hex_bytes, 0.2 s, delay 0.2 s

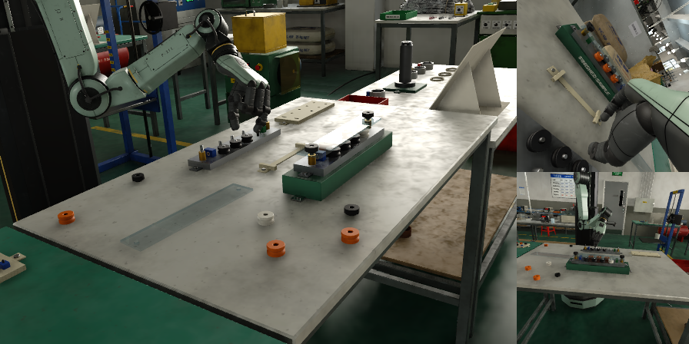R -51 350 1193, -16 95 -28, 81 -4 -59, 27, tips 19 24 149, 20 88 150, 8 52 89, -14 48 79. Base. Camera 435, -2 37 93, 100 6 0

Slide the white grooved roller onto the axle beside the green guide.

67593388A7E88027D4C3D800800800800800800800800800800800800800800800
